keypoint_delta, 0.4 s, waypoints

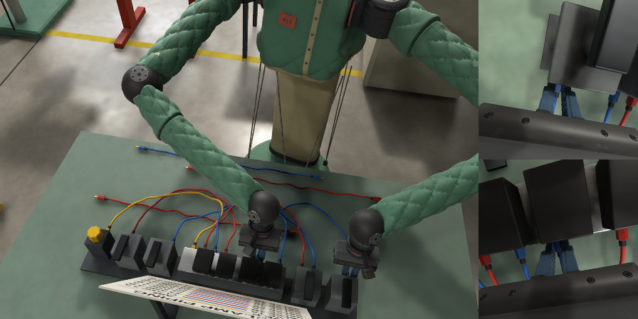R 54 1075 458, -4 97 -26, -98 1 19, 12. L 307 1075 405, -6 97 -26, -98 0 22, 12. Base. Camera 1991, 0 79 61, 100 0 0

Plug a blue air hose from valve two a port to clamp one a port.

R501497502514501498485501504 L500497502489500505512500500 B500500500
